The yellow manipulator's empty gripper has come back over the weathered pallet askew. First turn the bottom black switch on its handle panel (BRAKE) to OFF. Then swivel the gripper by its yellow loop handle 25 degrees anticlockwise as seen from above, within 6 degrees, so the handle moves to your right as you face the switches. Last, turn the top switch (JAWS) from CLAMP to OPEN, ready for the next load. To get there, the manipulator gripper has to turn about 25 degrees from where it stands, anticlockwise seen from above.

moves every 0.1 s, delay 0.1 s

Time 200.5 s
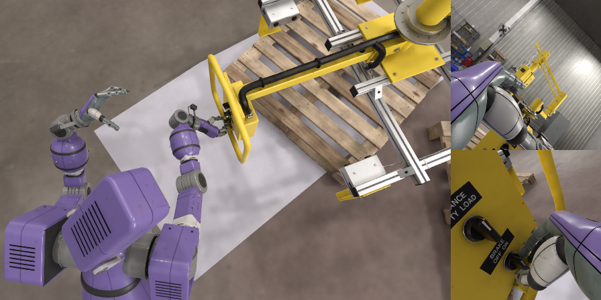C576 R498794358560555558560517422020t515529624i521564625m504564625r488565622e468754280 L413704334596494473477538410096t515512623i521394624m504394625r487393622e354769272

R482500486500499499500t500488500i500512500m500512500r500511500e501513489
R480502471500498497500r500507500e497529472
R487503459500498495500e497538458
R500502452501498493500e505538451
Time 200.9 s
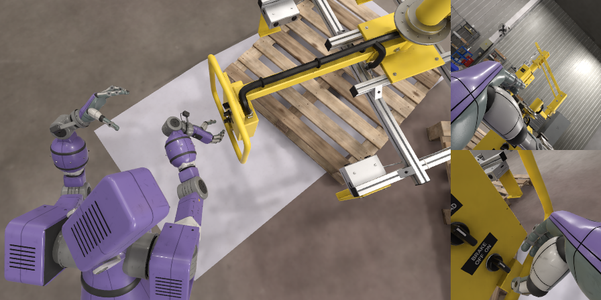C576 R490794349560553559562515423045t515517624i521577625m504577625r488577622e469760274 L413704334596494473477538410096t515512623i521394624m504394625r487393622e354769272

R510502450501497492500r500501500
R516502449501497491500
R519502452501497491500e520520449
R521502453501497491500e519515449
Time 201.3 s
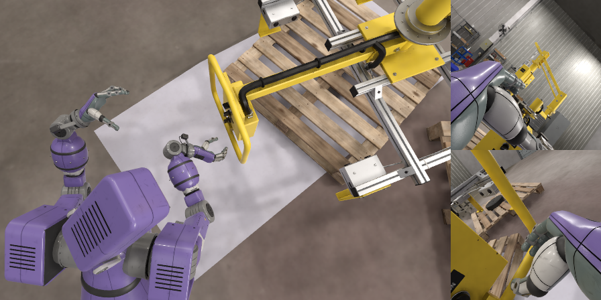C576 R495795328563545563567509427046t515516624i521577625m504577625r488578622e475774253 L413704334596494473477538410096t515512623i521394624m504394625r487393622e354769272

R524502454501497491500e519511449
R526503456501497491500e512508446
R526502465501498493500e503505453
R524501477501499495500e500502466
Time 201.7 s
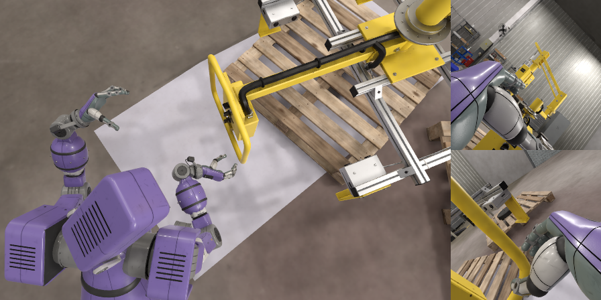C576 R505795309564537567572502430046t515516624i521577625m504578625r488578622e482780230 L413704334596494473477538410096t515512623i521394624m504394625r487393622e354769272

R518501488e499501481
R508500495
hold
hold
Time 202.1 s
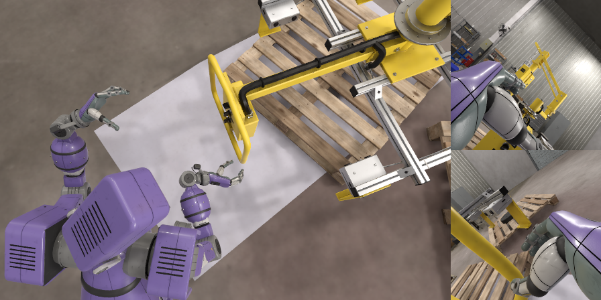C576 R511795305565534568572500431046t515516624i521577625m504578625r488578622e482780220 L413704334596494473477538410096t515512623i521394624m504394625r487393622e354769272

hold
R508501508
R516501517
R522500523
R525499525t500502500i500498500m500498500r500497500
